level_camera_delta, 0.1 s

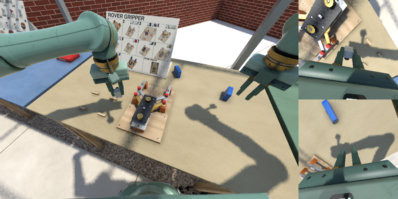R 333 280 248, 0 100 0, 67 0 -75, 19. L -126 315 288, 0 100 -1, -98 0 -21, 25. Base. Camera 431, 0 78 62, 100 0 0

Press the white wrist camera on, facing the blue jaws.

R500500500500500500500 L542493480500525499488 B500500500
